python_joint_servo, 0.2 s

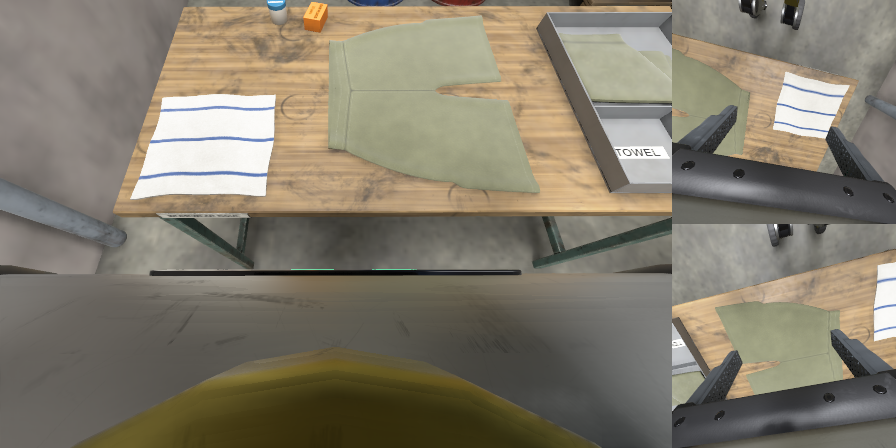R joints 101 43 -70 102 -75 115 -116, 404 -189 390, 0 0 -100, 0 100 0, 110. L joints 119 37 -78 97 -61 115 -111, 373 154 468, 0 0 -100, 0 100 0, 110. Torso joints 466. Base. Head 0 69. Camera 96 0 513, 36 0 -93, 0 -100 0
right.servo_j([1.767, 0.755, -1.215, 1.787, -1.303, 2.011, -2.024])
right.gripper.move(0.110)
left.servo_j([2.086, 0.652, -1.358, 1.692, -1.056, 2.010, -1.937])
left.gripper.move(0.110)
torso.move(0.466)
base.move(0.000, 0.000, 0.000)
head.move(-0.002, 1.200)

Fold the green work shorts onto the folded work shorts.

right.servo_j([1.770, 0.754, -1.214, 1.785, -1.301, 2.014, -2.023])
left.servo_j([2.088, 0.651, -1.357, 1.688, -1.054, 2.013, -1.938])
torso.move(0.439)
